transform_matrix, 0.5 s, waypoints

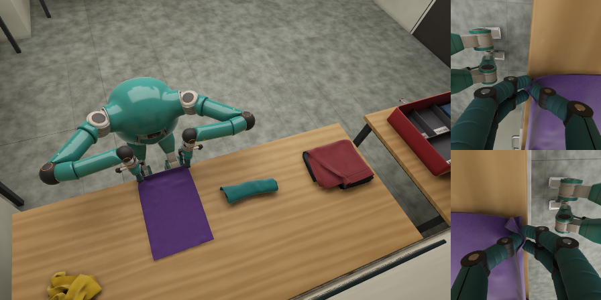R 365 -111 830, -3 14 -99, -100 -1 3, 0, tips 0 -13 145, 12 2 146, -12 1 147. L 364 114 831, -3 -14 -99, 100 0 -3, 0, tips 0 13 144, 12 -1 146, -12 -3 146. Base. Camera 1116 -74 2130, -48 27 -83, 37 92 8
right matrix: 0.006 -1.000 -0.031 0.365 -0.990 -0.011 0.142 -0.111 -0.142 0.029 -0.989 0.830; gripper: 0.000; thumb: 0.000 -0.013 0.145; index: 0.012 0.002 0.146; middle: -0.012 0.001 0.147
left matrix: 0.000 1.000 -0.029 0.364 0.990 -0.004 -0.141 0.114 -0.141 -0.028 -0.990 0.831; gripper: 0.000; thumb: 0.000 0.013 0.144; index: 0.012 -0.001 0.146; middle: -0.012 -0.003 0.146
base: 0.000 0.000 0.000

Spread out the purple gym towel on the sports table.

right matrix: 0.001 -0.998 -0.058 0.349 -0.990 -0.009 0.140 -0.111 -0.141 0.057 -0.988 0.827; thumb: 0.000 0.000 0.140; index: 0.012 -0.007 0.142; middle: -0.012 -0.010 0.142
left matrix: 0.005 0.998 -0.057 0.347 0.990 -0.013 -0.142 0.114 -0.142 -0.055 -0.988 0.828; thumb: 0.000 0.003 0.140; index: 0.012 0.007 0.142; middle: -0.012 0.006 0.142
